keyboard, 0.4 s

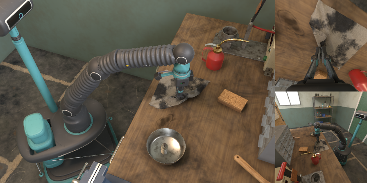R 131 921 710, 0 100 0, -8 0 100, 2. Camera 1804, -4 78 62, 100 5 0

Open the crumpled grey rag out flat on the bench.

> a2 r9 w13 e7 x2
